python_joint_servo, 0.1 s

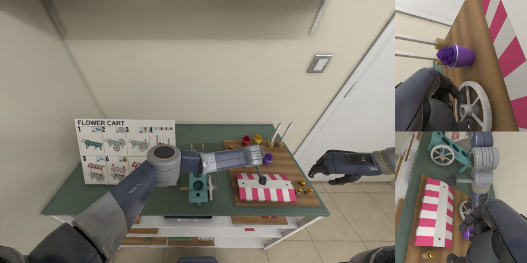R joints 94 64 -54 99 98 -103 -64, 354 -412 188, 15 -7 -99, 44 90 0, 25, tips 15 19 124, 15 75 125, 7 43 74, -10 40 66, -21 39 60. L joints -27 75 -91 42 40 -45 12, 561 -261 34, 49 20 -85, -38 93 0, 16, tips 15 -25 124, 15 -69 126, 6 -43 74, -10 -40 66, -21 -39 60. Torso joints 536. Base. Head 0 41. Camera 117 -3 605, 75 0 -66, 0 -100 0
right.servo_j([1.635, 1.110, -0.948, 1.730, 1.718, -1.806, -1.117])
right.gripper.move(0.025)
right.move_thumb(0.015, 0.019, 0.124)
right.move_index(0.015, 0.075, 0.125)
right.move_middle(0.007, 0.043, 0.074)
right.move_ring(-0.010, 0.040, 0.066)
right.move_little(-0.021, 0.039, 0.060)
left.servo_j([-0.478, 1.302, -1.583, 0.732, 0.699, -0.778, 0.214])
left.gripper.move(0.016)
left.move_thumb(0.015, -0.025, 0.124)
left.move_index(0.015, -0.069, 0.126)
left.move_middle(0.006, -0.043, 0.074)
left.move_ring(-0.010, -0.040, 0.066)
left.move_little(-0.021, -0.039, 0.060)
torso.move(0.536)
base.move(0.000, 0.000, 0.000)
head.move(0.000, 0.721)

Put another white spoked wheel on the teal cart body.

right.move_ring(-0.010, 0.040, 0.065)
right.move_little(-0.022, 0.039, 0.059)
left.gripper.move(0.010)
left.move_thumb(0.015, -0.029, 0.124)
left.move_index(0.015, -0.063, 0.126)
